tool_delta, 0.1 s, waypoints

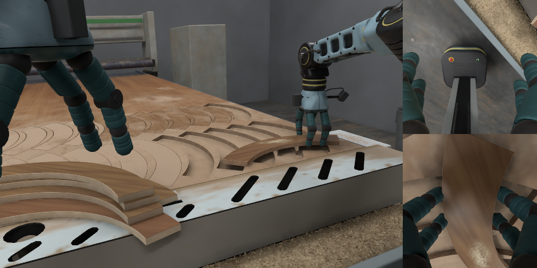R 289 267 812, 0 100 0, 3 0 -100, 54, tips 19 -35 131, 19 36 131, -19 35 131, -19 -34 131. L -119 86 221, 0 100 0, 38 0 92, 112, tips 19 66 131, 19 -66 131, -19 -66 131, -19 66 131. Camera 1079, -1 29 96, 100 4 0

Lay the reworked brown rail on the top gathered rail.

R499520450500500500485t500531489i500452479m500453479r500545479 L500499500500500500500
